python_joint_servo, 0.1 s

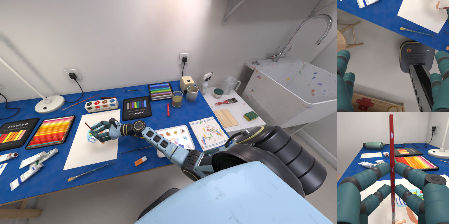R joints 14 -4 -20 79 85 -40 6, 560 90 128, 50 86 -2, 86 -50 0, 3, tips 19 -10 131, 19 9 131, -19 10 131, -19 -10 131. L joints 119 57 -90 87 105 -115 123, 465 329 404, 0 0 -100, 0 -100 0, 112, tips 19 66 131, 19 -66 131, -19 -66 131, -19 66 131. Torso joints 656. Base. Head -34 49. Camera 118 -42 613, 54 -37 -75, -56 -83 0
right.servo_j([0.243, -0.074, -0.346, 1.370, 1.486, -0.694, 0.109])
right.gripper.move(0.003)
right.move_thumb(0.019, -0.010, 0.131)
right.move_index(0.019, 0.009, 0.131)
right.move_middle(-0.019, 0.010, 0.131)
right.move_ring(-0.019, -0.010, 0.131)
left.servo_j([2.086, 1.000, -1.572, 1.512, 1.841, -2.013, 2.143])
left.gripper.move(0.112)
left.move_thumb(0.019, 0.066, 0.131)
left.move_index(0.019, -0.066, 0.131)
left.move_middle(-0.019, -0.066, 0.131)
left.move_ring(-0.019, 0.066, 0.131)
torso.move(0.656)
base.move(0.000, 0.000, 0.000)
head.move(-0.599, 0.852)

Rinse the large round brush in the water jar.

right.servo_j([0.268, -0.057, -0.389, 1.394, 1.366, -0.663, 0.261])
right.gripper.move(0.000)
right.move_thumb(0.019, -0.008, 0.130)
right.move_index(0.019, 0.004, 0.129)
right.move_middle(-0.019, 0.005, 0.129)
right.move_ring(-0.019, -0.006, 0.129)
